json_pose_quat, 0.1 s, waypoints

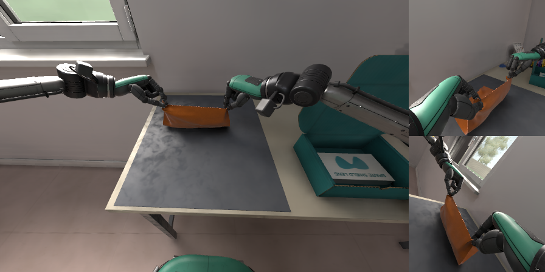R 569 -43 129, 30 31 -90, 63 65 43, 0, tips 13 42 124, 17 49 125, 6 45 63, -11 43 56, -22 42 51. L 571 165 132, -9 -68 -73, -85 44 -30, 0, tips 17 -42 123, 17 -54 124, 7 -45 63, -10 -43 56, -22 -42 51. Base. Head 3 34. Camera 188 5 399, 67 5 -74, 6 -100 -1
{"right": {"position": [0.569, -0.043, 0.129], "rotation": [0.086, 0.367, 0.904, 0.204], "gripper": 0.000, "thumb": [0.013, 0.042, 0.124], "index": [0.017, 0.049, 0.125], "middle": [0.006, 0.045, 0.063], "ring": [-0.011, 0.043, 0.056], "little": [-0.022, 0.042, 0.051]}, "left": {"position": [0.571, 0.165, 0.132], "rotation": [0.216, 0.437, -0.821, 0.298], "gripper": 0.000, "thumb": [0.017, -0.042, 0.123], "index": [0.017, -0.054, 0.124], "middle": [0.007, -0.045, 0.063], "ring": [-0.010, -0.043, 0.056], "little": [-0.022, -0.042, 0.051]}, "base": [0.000, 0.000, 0.000], "head": [0.058, 0.594]}

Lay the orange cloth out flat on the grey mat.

{"right": {"position": [0.524, -0.042, 0.087], "rotation": [0.079, 0.365, 0.905, 0.202], "thumb": [0.020, 0.077, 0.104], "index": [0.025, 0.015, 0.103], "ring": [-0.010, 0.042, 0.056], "little": [-0.021, 0.041, 0.052]}, "left": {"position": [0.525, 0.164, 0.088], "rotation": [0.171, 0.421, -0.844, 0.286], "thumb": [0.020, -0.072, 0.107], "index": [0.023, -0.024, 0.107], "middle": [0.006, -0.045, 0.063], "little": [-0.021, -0.041, 0.051]}, "head": [0.077, 0.589]}
